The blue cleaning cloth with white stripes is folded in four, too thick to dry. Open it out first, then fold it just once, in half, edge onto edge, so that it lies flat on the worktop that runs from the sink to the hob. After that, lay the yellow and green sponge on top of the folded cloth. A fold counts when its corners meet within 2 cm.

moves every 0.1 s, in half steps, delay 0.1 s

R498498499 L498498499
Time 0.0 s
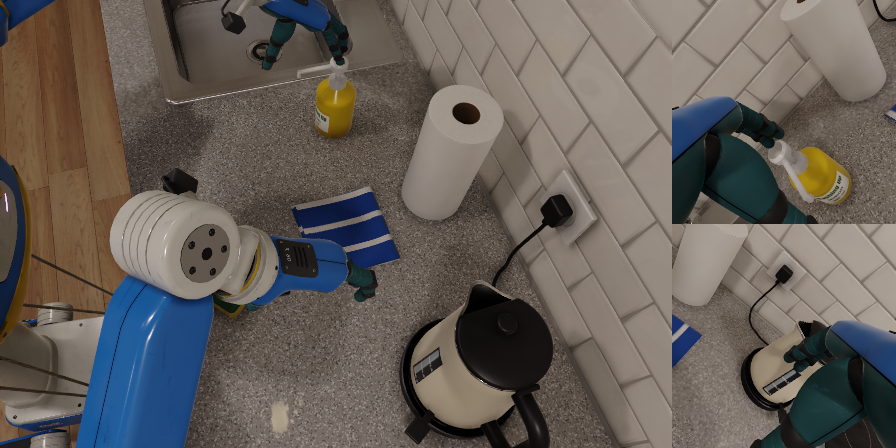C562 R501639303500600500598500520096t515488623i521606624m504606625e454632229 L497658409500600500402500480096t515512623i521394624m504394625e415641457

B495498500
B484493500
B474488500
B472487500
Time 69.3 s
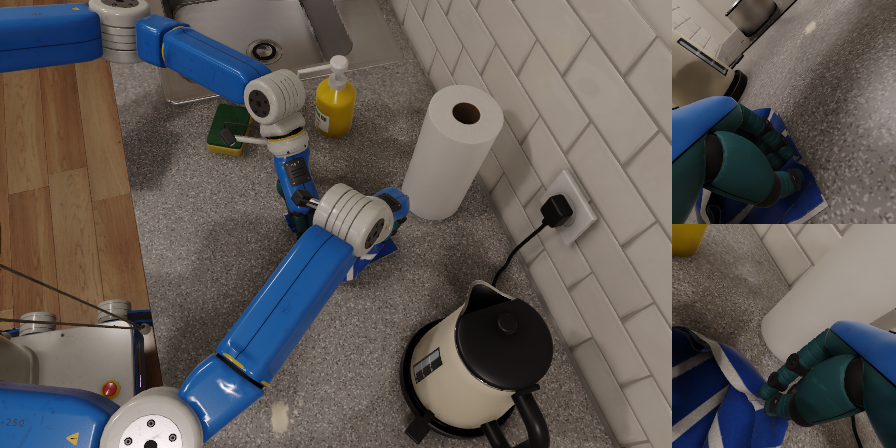C562 R530691350501600500570500572000t515542625i526549625m503549625e462652267 L497704360504600492455509589012t518456622i521428626m505428625e418667431

Lm499506501
Li500506500m500506501
Li500506500m500506500
Lm501507499
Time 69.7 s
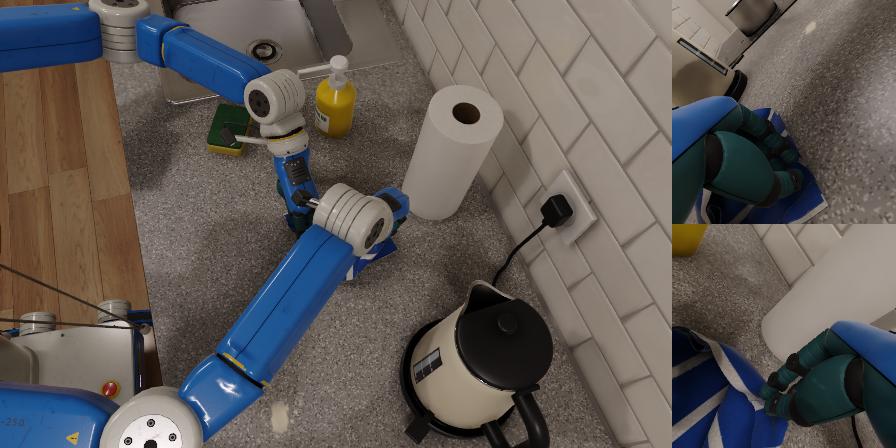C562 R530691350501600500570500572000t515542625i526549625m503549625e462652267 L497704360504600492455509589004t518456622i522436626m504436627e418667431

Li499505500m501507499
Li499505500
hold
hold
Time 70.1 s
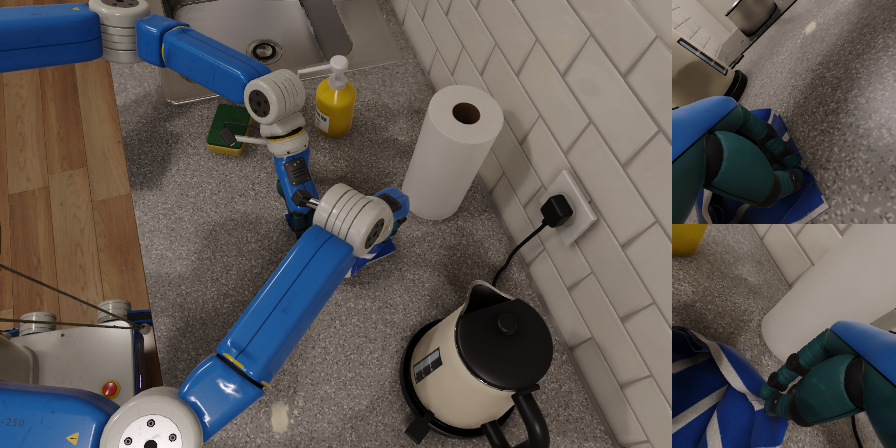C562 R530691350501600500570500572000t515542625i526549625m503549625e462652267 L497704360504600492455509589000t518456623i521441626m504443626e418667431

hold
L498496499t497501501i500508499m500506499
L498494499
Lt498499501i500508499m500506500
Lt499496501i500508498m500506500
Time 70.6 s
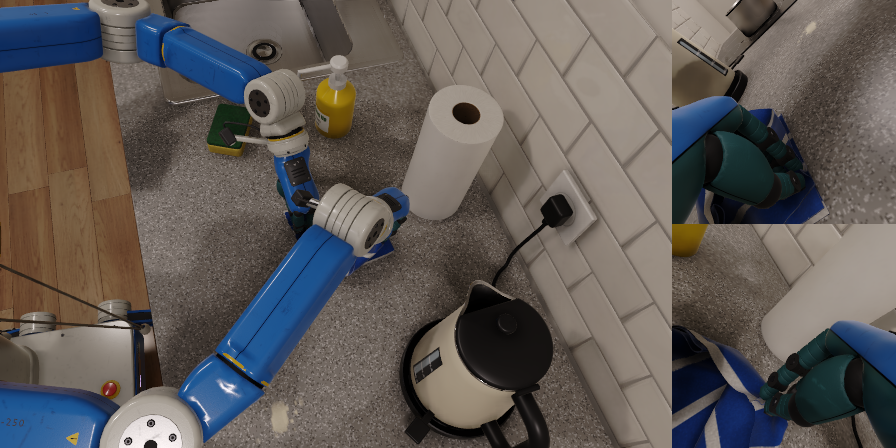C562 R530691350501600500570500572000t515542625i526549625m503549625e462652267 L497703360504600492455509589000t516460624i521446626m504448626e419667431

Lt499494500
L498496499t500492498i499508498m500503498
L499492502502500501500t502482493i498513495m500507496
L499484504t503473488i497518492m501510494
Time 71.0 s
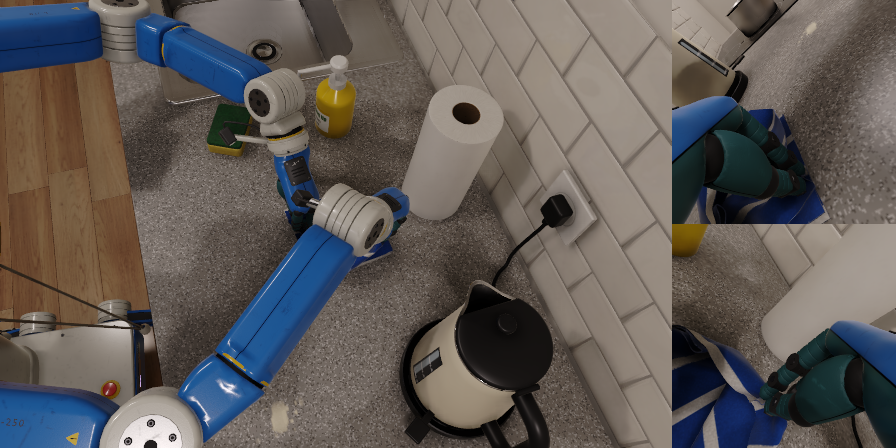C562 R530691350501600500570500572000t515542625i526549625m503549625e462652267 L497703360504600492455509589000t515461626i522449626m504450627e419667431

L502472509506502502500t503471487i497519491
L503460513508504502500
L504450518507504504500t503472488
L502448517507504504500
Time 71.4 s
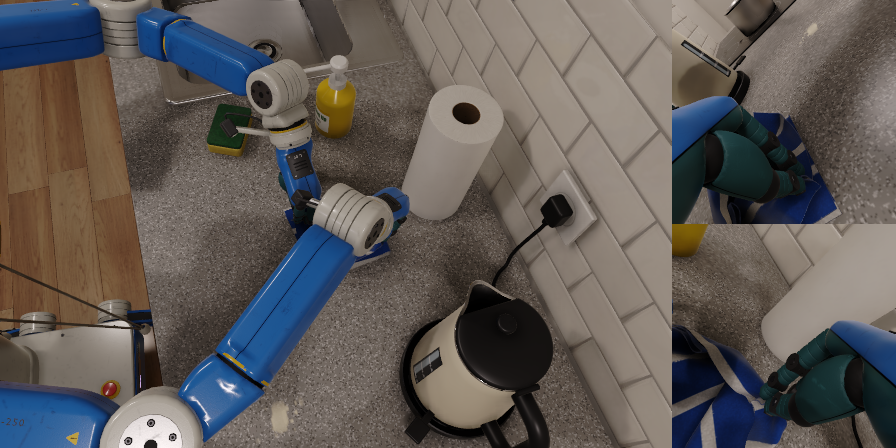C562 R530691350501600500570500572000t515542625i526549625m503549625e462652267 L498698362502600496457505590000t515460625i522449626m506451626e421662431

L502458515507502504500
L501470511505502503500
L499482504
L498492499
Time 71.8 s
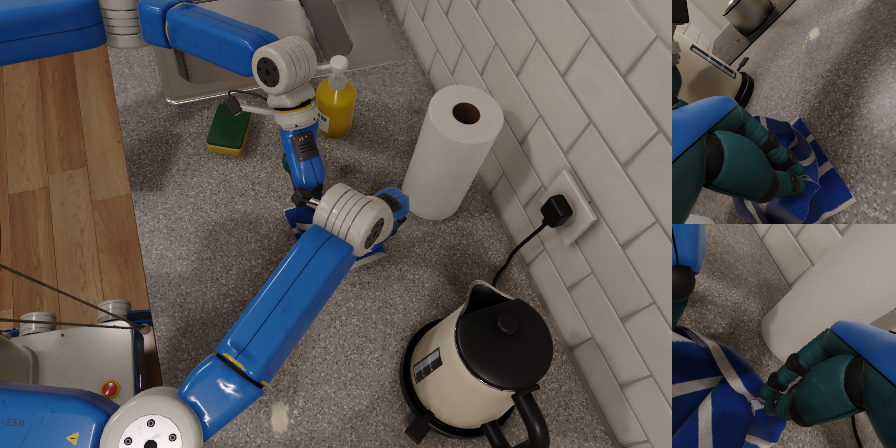C562 R530691350501600500570500572000t515542625i526549625m503549625e462652267 L499690365500600499458501591000t515460625i522449626m506451626e423658430

L498496499
hold
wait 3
R499492498 L499492502501498498500
R501484496500502500500 L503484505501496498500
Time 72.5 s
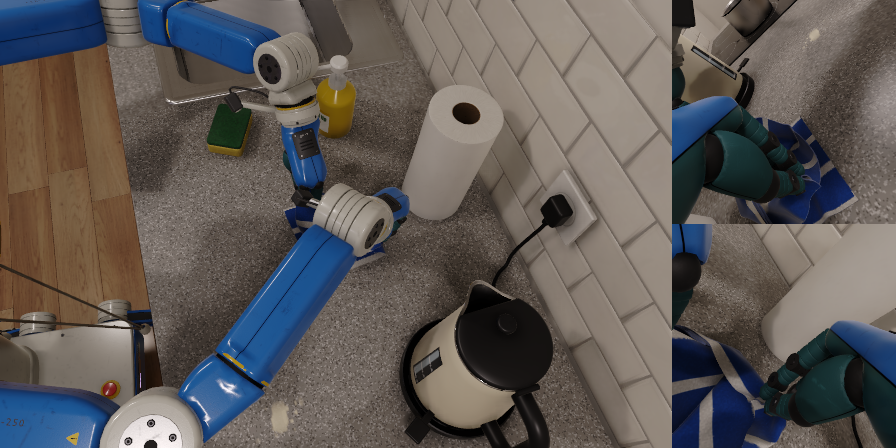C562 R530691350501600500570500572000t515542625i526549625m503549625e462652267 L499690365500600499458500591000t515460625i522449626m506451626e423657430

R504472493500504500500 L510472509500494500500
R505464489500506500500 L516460510500490500500
R508452486500510500500 L521448516500486500500
R510444484500512500500 L526440519500484500500
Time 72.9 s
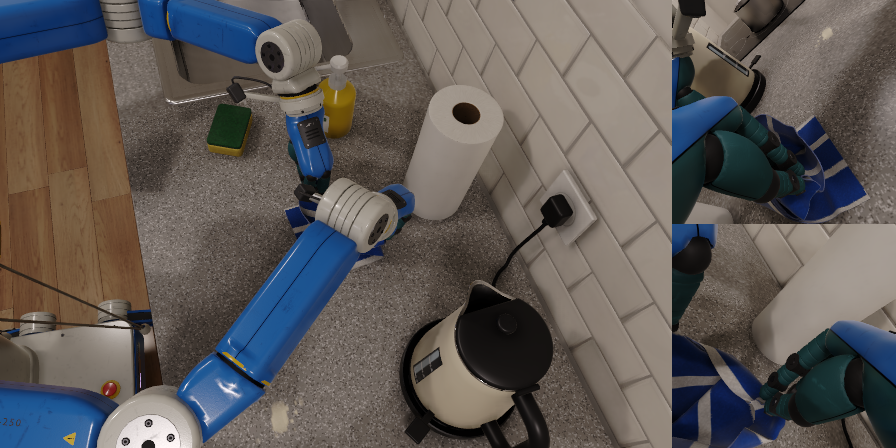C562 R531685348500600500573500568000t515542625i526549625m503549625e463649266 L502683368500600500452500588000t515460625i522449626m506451626e424654430

R513434481500512500500e504472507 L529430522500482500500
R515430481500512500500 L533424525500480500500
R516426479500514500500 L536420528501478498500
R516420477500514500500 L537414531502476499500
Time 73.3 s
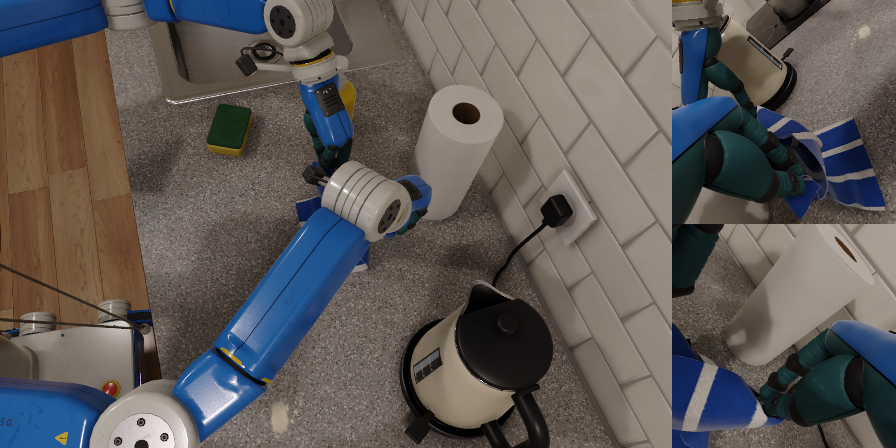C562 R535672344500600500579500562000t515542625i526549625m503549625e463642267 L509669373500600499440501580000t515460625i522449626m506451626e427645428

R516416477500516500500 L537412531502476501500
R519416476500516500500e501472511 L538410529500476500500e520436472
R519416476500516500500e501454521 L540410529501476498500e516434469
R516420477498514499500 L539412531501476498500
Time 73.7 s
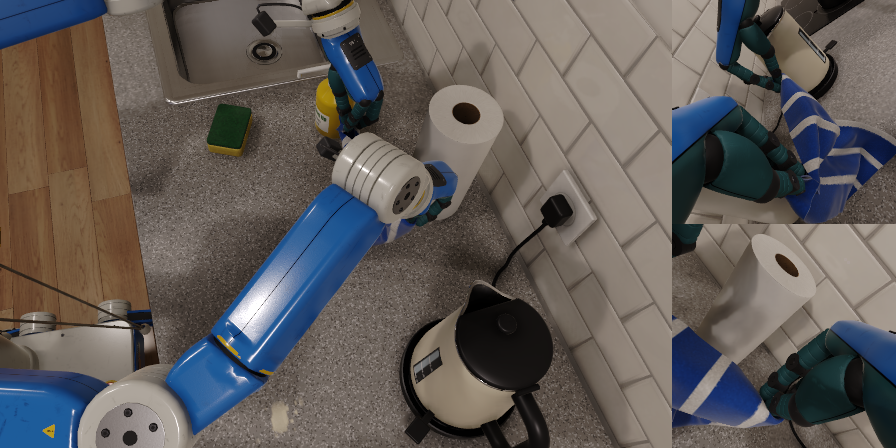C562 R539656340500600501585500553000t515542625i526549625m503549625e464634269 L518651379500600500428500569000t515460625i521450626m506451626e430633424

R516420477498514499500 L536416530500476500500
R514426479500514500500 L532420527500478500500
R513432481500514500500 L531428523502480499500
R513438483501512498500 L530434520502482499500
